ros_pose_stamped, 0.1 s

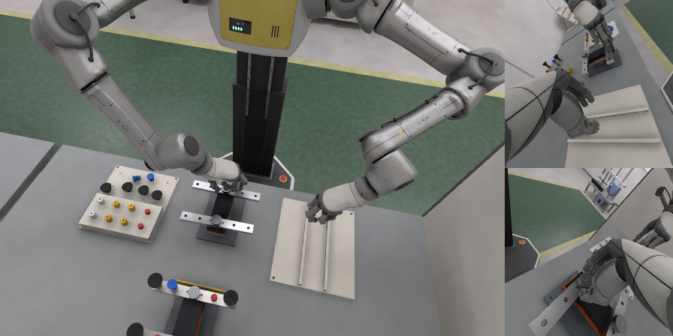R 496 2 103, 1 0 -100, -36 93 0, 36, tips 14 24 134, 26 77 136, 6 77 135, -11 43 71. L 540 295 134, 0 0 -100, -37 93 0, 40, tips 14 -23 134, 26 -79 135, 7 -79 135, -11 -43 71. Base. Camera 968 138 860, -59 -8 -80, -20 98 5
right_pose: {position: {x: 0.4956, y: 0.0022, z: 0.1033}, orientation: {x: -0.183, y: 0.983, z: -0.001, w: 0.004}}
right_gripper: {position: 0.0362}
right_thumb: {thumb_x: 0.0143, thumb_y: 0.0243, thumb_z: 0.1340}
right_index: {index_x: 0.0260, index_y: 0.0769, index_z: 0.1357}
right_middle: {middle_x: 0.0065, middle_y: 0.0767, middle_z: 0.1352}
right_ring: {ring_x: -0.0106, ring_y: 0.0433, ring_z: 0.0710}
left_pose: {position: {x: 0.5401, y: 0.2951, z: 0.1340}, orientation: {x: -0.191, y: 0.982, z: 0.000, w: 0.001}}
left_gripper: {position: 0.0396}
left_thumb: {thumb_x: 0.0140, thumb_y: -0.0230, thumb_z: 0.1340}
left_index: {index_x: 0.0260, index_y: -0.0787, index_z: 0.1354}
left_middle: {middle_x: 0.0071, middle_y: -0.0788, middle_z: 0.1351}
left_ring: {ring_x: -0.0110, ring_y: -0.0432, ring_z: 0.0713}
base: {forward: 0.0000, left: 0.0000, turn_left: 0.000}

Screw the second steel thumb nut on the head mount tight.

right_pose: {position: {x: 0.4962, y: 0.0037, z: 0.1034}, orientation: {x: -0.383, y: 0.924, z: -0.001, w: 0.000}}
right_gripper: {position: 0.0361}
right_thumb: {thumb_x: 0.0140, thumb_y: 0.0238, thumb_z: 0.1340}
right_index: {index_x: 0.0260, index_y: 0.0768, index_z: 0.1357}
right_middle: {middle_x: 0.0064, middle_y: 0.0770, middle_z: 0.1352}
right_ring: {ring_x: -0.0106, ring_y: 0.0433, ring_z: 0.0711}
left_pose: {position: {x: 0.5401, y: 0.2954, z: 0.1340}, orientation: {x: -0.191, y: 0.982, z: 0.000, w: 0.001}}
left_thumb: {thumb_x: 0.0142, thumb_y: -0.0230, thumb_z: 0.1340}
left_index: {index_x: 0.0260, index_y: -0.0788, index_z: 0.1354}
left_ring: {ring_x: -0.0110, ring_y: -0.0432, ring_z: 0.0714}
